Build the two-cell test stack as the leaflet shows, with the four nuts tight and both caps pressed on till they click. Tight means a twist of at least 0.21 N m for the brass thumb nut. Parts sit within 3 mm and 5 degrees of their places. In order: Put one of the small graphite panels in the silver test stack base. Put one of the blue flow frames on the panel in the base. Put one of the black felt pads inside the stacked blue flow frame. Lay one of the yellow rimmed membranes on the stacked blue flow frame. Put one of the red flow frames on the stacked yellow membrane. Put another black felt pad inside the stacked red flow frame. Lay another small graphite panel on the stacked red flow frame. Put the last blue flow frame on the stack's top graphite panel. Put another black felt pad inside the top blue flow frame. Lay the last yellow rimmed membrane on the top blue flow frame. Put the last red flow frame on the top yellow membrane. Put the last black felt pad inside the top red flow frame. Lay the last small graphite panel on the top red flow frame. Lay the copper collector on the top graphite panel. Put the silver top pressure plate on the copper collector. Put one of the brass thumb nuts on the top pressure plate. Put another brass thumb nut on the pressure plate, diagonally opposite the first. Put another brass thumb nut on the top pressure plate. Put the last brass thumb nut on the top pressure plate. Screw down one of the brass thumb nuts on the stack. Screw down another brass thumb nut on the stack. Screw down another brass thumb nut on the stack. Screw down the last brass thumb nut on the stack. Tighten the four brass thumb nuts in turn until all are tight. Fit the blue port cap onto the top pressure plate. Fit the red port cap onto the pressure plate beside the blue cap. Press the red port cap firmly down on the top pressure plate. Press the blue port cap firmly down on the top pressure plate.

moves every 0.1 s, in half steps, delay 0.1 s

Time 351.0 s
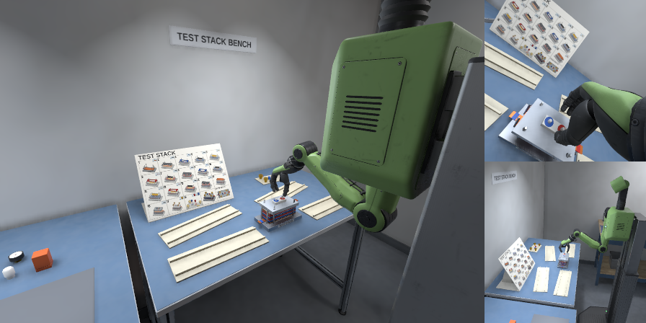C519 R543603457502600500448501585040t515519625i524574625m506574625r490540566e598586386

R498500500500500500500
hold
R500500500
hold
R500500502
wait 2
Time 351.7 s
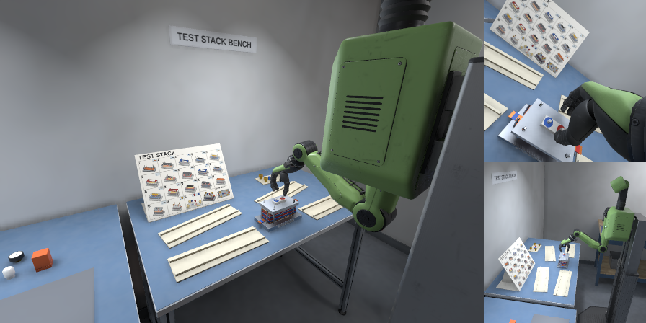C519 R543603457502600500447501585040t515519625i524574625m506574625r490540566e598586387

hold
B501500505
B503500518
R498500500 B507500536
B510500551
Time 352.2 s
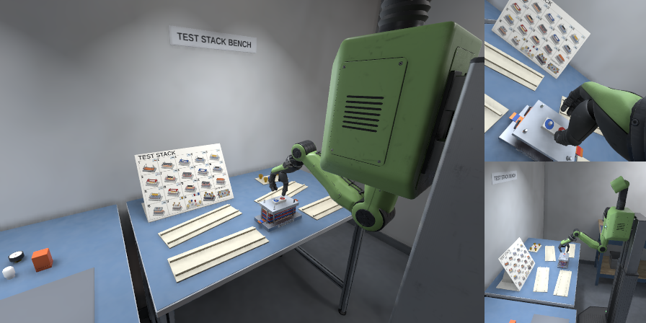C519 R539603457502600500445501583040t515519625i524574625m506574625r490540566e595586389

R494502501 B511501560
B511501562
B510501556
B508500544
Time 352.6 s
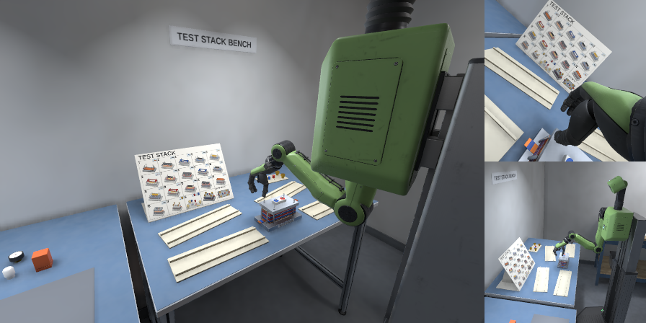C519 R515603453502600500431502572040t515519625i524574625m506574625r490540566e582586396

B505500526
hold
R504498499
R504498499
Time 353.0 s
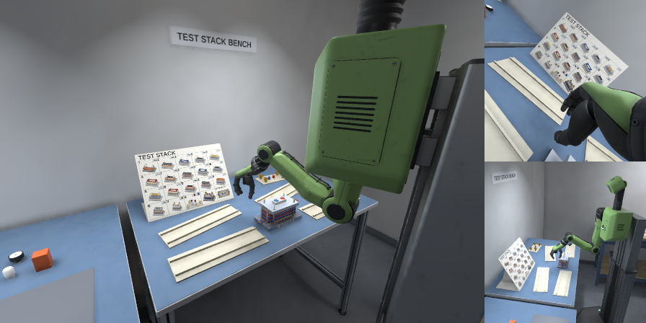C519 R506603450502600500426502567040t515519625i524574625m506574625r490540566e579586397

hold
hold
R500502518501504498500t500502500i500498500m500498500
R504502542503508495500t500506499i499497500
